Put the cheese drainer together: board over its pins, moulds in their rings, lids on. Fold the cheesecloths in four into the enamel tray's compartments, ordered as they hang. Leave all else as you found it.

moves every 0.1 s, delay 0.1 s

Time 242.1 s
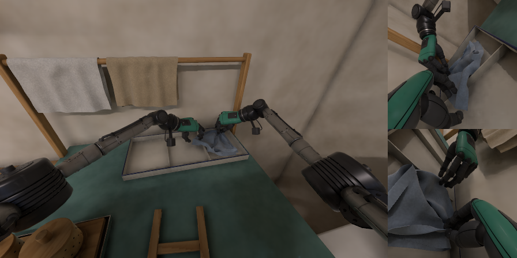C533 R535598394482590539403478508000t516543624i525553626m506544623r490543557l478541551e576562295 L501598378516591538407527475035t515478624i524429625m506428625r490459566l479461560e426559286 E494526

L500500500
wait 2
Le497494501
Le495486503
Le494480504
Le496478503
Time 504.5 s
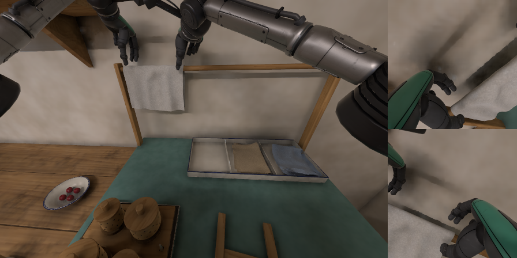C531 R487511383470583546507453588048t515516625i523579626m506578625r490540566l478539559e553512279 L441509390484598512492510401048t515485624i523422625m506422625r490460566l479461560e417510296 E513524

R498505502e498498499 L499506500
Re499497499
R500500501 L500500500
hold
hold
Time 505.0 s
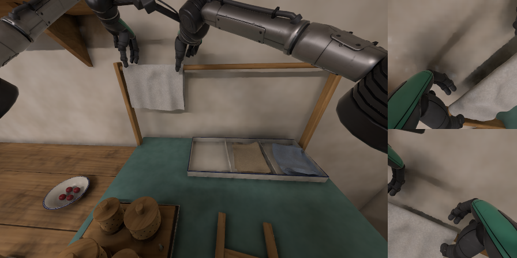C531 R486512384470583547507453588048t515516625i523579626m506578625r490540566l478539559e552511279 L441511390484598512492510401048t515485624i523422625m506422625r490460566l479461560e415511296 E513524

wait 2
L499500500
R500501500 L499502500
R500502502 L498504500
R499504503 L498505500500500501500
R498505503 L498506501
R498506503 L498508501e495501498
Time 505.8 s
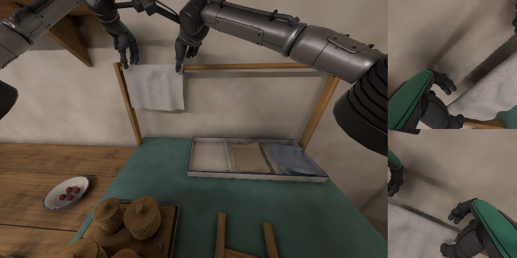C531 R486513385470583547508453588048t515516625i523579626m506578625r490540566l478539559e552511279 L440512391484598512492510401048t515485624i523422625m506422625r490460566l479461560e415512296 E513524

R499506503 L498508501
R499505503 L499505500
R498504502501500500500 L499504500
hold
L500501499
